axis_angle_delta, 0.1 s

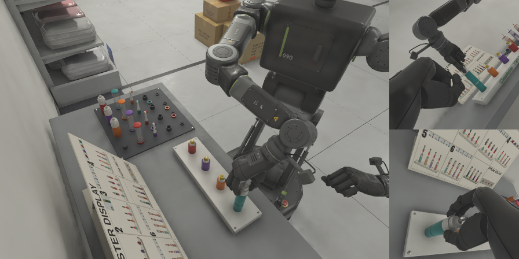R 539 65 136, 0 0 -100, 71 -71 0, 22, tips 14 26 124, 24 63 125, 7 64 126, -10 43 56, -22 42 51. L 388 250 118, 55 -57 -61, -25 58 -77, 0, tips 35 -65 102, 21 -42 64, 6 -40 64, -10 -38 59, -22 -37 55. Base. Camera 916 160 741, -57 -40 -72, -59 80 2

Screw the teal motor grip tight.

right position: -0.1 0.0 0.1; rotation: -0.01 0.00 -1.00 5.5; gripper: 0.8; thumb: 0.2 1.5 -0.4; index: -0.1 -0.6 -0.2; middle: -0.1 -0.8 -0.3; ring: 0.0 -0.1 0.0; little: 0.0 0.0 0.0
left position: 0.0 0.0 -0.1; rotation: 0.97 -0.23 -0.10 0.1; thumb: 0.0 0.0 -0.1; index: 0.0 0.0 0.0; middle: 0.0 0.0 0.0; ring: 0.0 0.0 0.0; little: 0.0 0.0 0.0
base: 0.0 0.0 0.0
